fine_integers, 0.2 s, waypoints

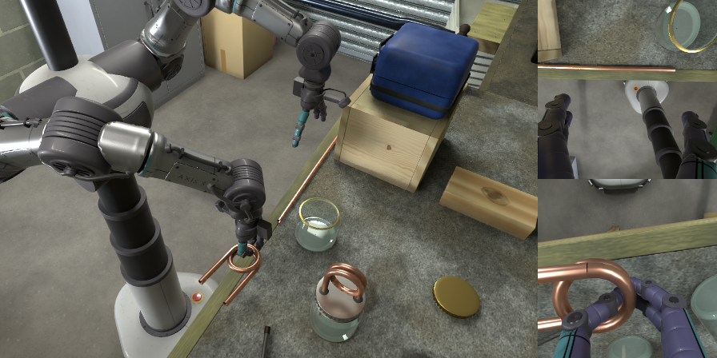R 405 -16 66, 4 5 -100, -2 100 5, 0, tips 0 -6 95, 8 4 97, -8 5 97. L 384 210 184, 0 0 -100, 0 -100 0, 83, tips 0 50 96, 8 -49 97, -8 -49 97. Camera 630 -330 652, -36 59 -72, 84 55 2
40549,-1627,6556,-302,30996,733,0,0,-575,9500,760,431,9670,-760,452,9694,38386,20964,18384,31414,2,-10,8320,0,5003,9598,760,-4935,9670,-760,-4935,9670

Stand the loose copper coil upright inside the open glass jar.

40879,-1048,8630,-4,30593,2517,0,0,2024,7395,760,-2069,7879,-760,-2042,7894,38380,20953,18389,31416,0,-4,8320,0,5003,9598,760,-4935,9670,-760,-4935,9670
